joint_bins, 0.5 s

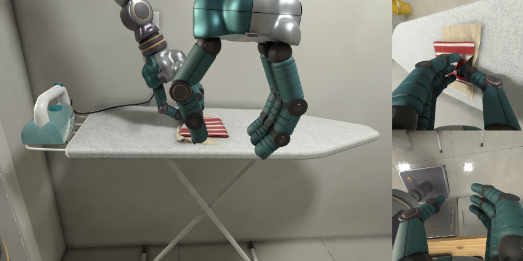R joints -60 50 -28 110 9 36 38, 503 182 1077, 1 0 -100, 99 -12 1, 75, tips 0 -53 232, 37 50 235, 0 50 235, -37 50 235. L joints 83 35 29 123 -36 -4 -35, 474 604 932, 49 -4 -87, -87 6 -49, 12, tips 0 20 232, 37 -5 232, 0 -20 235, -37 -17 234. Torso joints 241. Camera 392 -200 1262, 12 89 -43, 99 -10 7

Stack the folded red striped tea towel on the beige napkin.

128 128 128 128 128 128 128 95 128 128 128 128 128 128 128 128 128 128 128 128 130 129 130 128 127 128 128 0 128 129 129 128 128 128 128 127 128 128 128 129 128
